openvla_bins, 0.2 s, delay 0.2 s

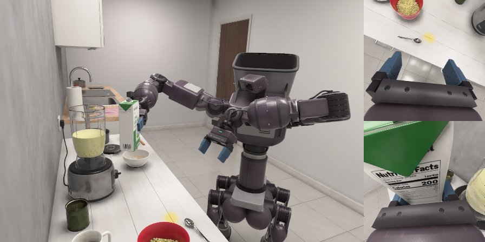R -210 19 987, -9 50 -86, -100 -5 8, 59. L 116 126 930, -55 81 -22, -62 -22 75, 94. Camera 1398, 4 -97 -26

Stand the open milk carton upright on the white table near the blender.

129 131 130 130 124 129 149 128 128 128 128 128 128 255
